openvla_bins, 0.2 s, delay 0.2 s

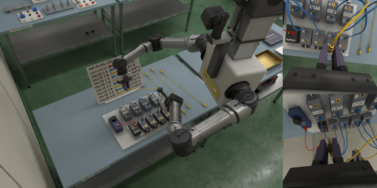R -99 -41 1612, 25 90 34, 85 -38 37, 14. L 137 74 1529, -33 19 93, 85 -37 37, 14. Base. Camera 1422, 4 -65 -76

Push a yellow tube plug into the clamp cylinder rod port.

123 152 143 122 129 126 32 119 147 146 132 124 129 32 128 128 128
